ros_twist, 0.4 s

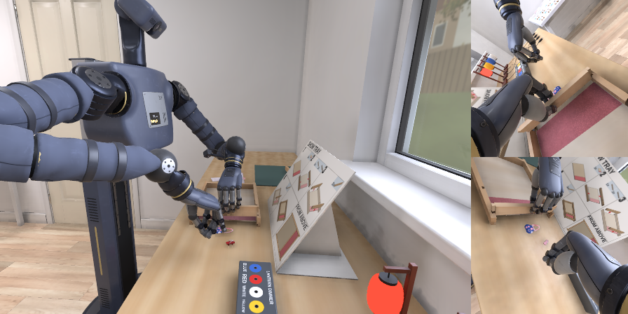R 363 -209 73, 0 0 -100, 67 74 0, 0, tips 12 49 121, 21 49 125, 3 50 125, -12 51 122, -28 87 110. L 377 -37 56, 5 -6 -100, -3 100 -6, 6, tips 15 -35 124, 21 -56 126, 4 -54 125, -12 -51 122, -28 -52 109. Base. Camera 573 -732 408, -22 95 -24, 97 24 2

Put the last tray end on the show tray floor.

right_twist: {linear: {x: 0.000, y: 0.000, z: 0.000}, angular: {x: 0.00, y: 0.00, z: 0.00}}
right_gripper: {position: 0.000}
right_thumb: {thumb_x: 0.000, thumb_y: 0.000, thumb_z: 0.000}
right_index: {index_x: 0.000, index_y: 0.000, index_z: 0.000}
right_middle: {middle_x: 0.000, middle_y: 0.000, middle_z: 0.000}
right_ring: {ring_x: 0.000, ring_y: 0.000, ring_z: 0.000}
right_little: {little_x: 0.000, little_y: 0.000, little_z: 0.000}
left_twist: {linear: {x: 0.001, y: 0.003, z: -0.019}, angular: {x: -0.01, y: 0.06, z: 0.02}}
left_gripper: {position: 0.000}
left_thumb: {thumb_x: 0.000, thumb_y: 0.000, thumb_z: 0.000}
left_index: {index_x: 0.000, index_y: 0.000, index_z: 0.000}
left_middle: {middle_x: 0.000, middle_y: 0.000, middle_z: 0.000}
left_ring: {ring_x: 0.000, ring_y: 0.000, ring_z: 0.000}
left_little: {little_x: 0.000, little_y: 0.000, little_z: 0.000}
cmd_vel: {linear: {x: 0.000, y: 0.000}, angular: {z: 0.000}}
